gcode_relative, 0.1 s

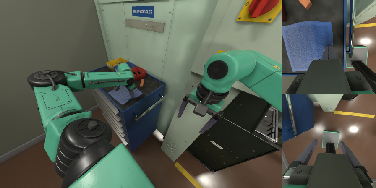R 384 78 174, 0 0 -100, 0 -100 0, 80. L 397 471 30, 20 7 -98, 3 -100 -6, 2. Camera 110 64 501, 50 54 -68, 74 -68 0

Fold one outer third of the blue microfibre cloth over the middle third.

T1 G91 G1 X-0.5 Y0.0 Z0.2
T2 G91 G1 X-0.2 Y10.1 Z7.6 A-2.2 B-0.1 C0.0 S0.0
